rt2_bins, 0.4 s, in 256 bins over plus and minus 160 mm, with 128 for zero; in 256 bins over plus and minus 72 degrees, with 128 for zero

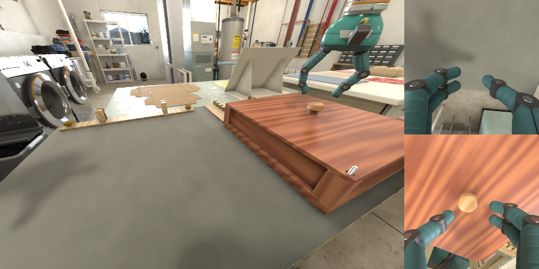R 343 -495 163, 8 -6 -99, 86 52 4, 51, tips 0 -35 145, 12 34 147, -12 33 147. L 435 173 111, 0 0 -100, -100 8 0, 31, tips 0 25 146, 12 -23 146, -12 -24 147. Base. Head -30 32. Camera 185 -44 249, 73 -42 -53, -50 -87 0

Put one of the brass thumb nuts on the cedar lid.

0 135 134 144 133 136 137 151 128 128 128 128 128 128 128 128 128 128 128 128 128 128 128 193 128 128 128 128 128 128 128 128 128 128 128 128 128 128
